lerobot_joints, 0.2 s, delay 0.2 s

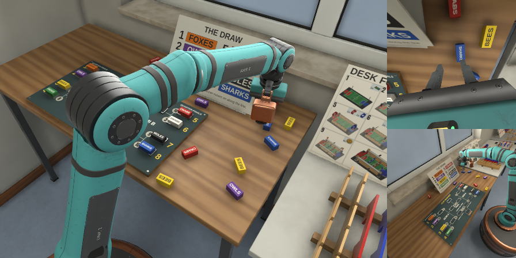R joints 2 16 89 0 75 151, 810 -20 870, -1 0 -100, 47 -88 -1, 42. Camera 108 -400 1556, 49 51 -71, 72 -69 0
{"j1.pos": 1.6, "j2.pos": 15.9, "j3.pos": 89.5, "j4.pos": 0.2, "j5.pos": 74.8, "j6.pos": 150.6, "grip.pos": 38}

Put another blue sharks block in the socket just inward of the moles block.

{"j1.pos": 3.0, "j2.pos": 18.2, "j3.pos": 88.0, "j4.pos": -0.1, "j5.pos": 73.6, "j6.pos": 156.1, "grip.pos": 38}
